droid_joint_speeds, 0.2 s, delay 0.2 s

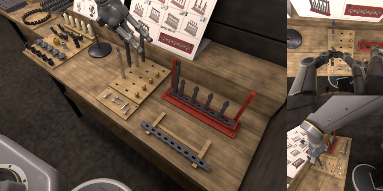R joints -49 42 -51 96 21 49 76, 697 95 237, 29 -11 -95, -20 -98 5, 7, tips 0 -17 175, 30 110 168, 0 13 177, -30 110 169. Torso joints 835. Base. Camera 170 -303 668, 52 33 -79, 47 -88 -6

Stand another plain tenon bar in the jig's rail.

[0.08, -0.34, -0.07, 0.51, 0.03, -0.30, -0.28, 1.00, 0.000, 0.000, 0.000, 0.000, -0.016, 0.009, 0.000, 0.000, 0.000, 0.000, -0.022, 0.012, 0.004, 0.000, 0.000, 0.00]
